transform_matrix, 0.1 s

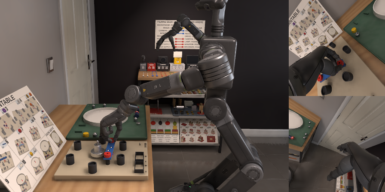R 304 -328 354, 0 0 -100, 100 0 0, 96, tips 15 -12 123, 21 106 124, 4 106 125, -13 107 122, -28 104 102. L 387 511 69, 1 1 -100, -99 -17 -1, 6, tips 21 -34 124, 25 -62 126, 5 -48 121, -11 -43 56, -21 -42 51. Base. Camera 40 1368 524, 23 -93 -28, -97 -24 1
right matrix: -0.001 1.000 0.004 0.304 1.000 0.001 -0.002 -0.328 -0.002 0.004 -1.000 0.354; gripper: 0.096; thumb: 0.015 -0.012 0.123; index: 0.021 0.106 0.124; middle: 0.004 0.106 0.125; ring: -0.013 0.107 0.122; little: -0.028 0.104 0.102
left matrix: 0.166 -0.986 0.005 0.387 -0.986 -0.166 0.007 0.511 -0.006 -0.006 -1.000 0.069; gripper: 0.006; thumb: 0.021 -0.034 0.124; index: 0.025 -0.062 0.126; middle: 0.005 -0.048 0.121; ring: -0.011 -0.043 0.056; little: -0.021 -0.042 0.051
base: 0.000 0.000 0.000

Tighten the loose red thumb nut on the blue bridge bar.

right matrix: -0.001 1.000 0.003 0.304 1.000 0.001 -0.001 -0.329 -0.001 0.003 -1.000 0.354
left matrix: 0.106 -0.994 0.007 0.388 -0.994 -0.106 -0.003 0.507 0.003 -0.007 -1.000 0.069; gripper: 0.000; thumb: 0.017 -0.061 0.112; index: 0.021 -0.043 0.119; middle: 0.005 -0.049 0.121
